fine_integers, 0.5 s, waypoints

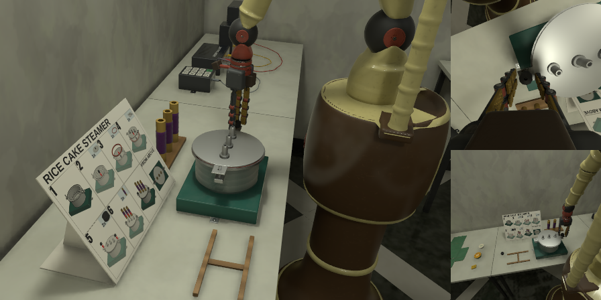R 420 76 172, 0 0 -100, 16 99 0, 44. Base. Camera 141 1211 760, 22 -83 -51, -95 -30 6
42005,7640,17182,-2529,-31299,9,4421,0,0,0

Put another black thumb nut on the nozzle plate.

41998,8060,22579,-2538,-31295,8,5017,-3,3,0
